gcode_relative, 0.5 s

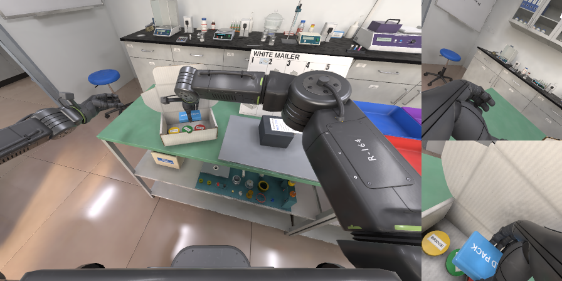R 598 90 908, -1 -1 -100, 98 18 -1, 51, tips 11 8 104, 18 71 105, 3 71 105, -10 72 102, -24 67 92. L 611 364 967, 59 -75 -29, -78 -62 2, 53, tips 13 -6 104, 18 -72 105, 3 -72 105, -10 -72 102, -23 -74 92. Base. Head 0 48. Camera 133 3 1272, 67 0 -75, 0 -100 0

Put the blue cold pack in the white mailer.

T1 G91 G1 X0.1 Y8.8 Z-58.8 A0.2 B0.1 C-0.1 S35.8
T1 M100 (thumb) 1.8 0.0 -0.1
T2 G91 G1 X0.0 Y0.0 Z0.0 A0.0 B0.0 C0.0 S52.7
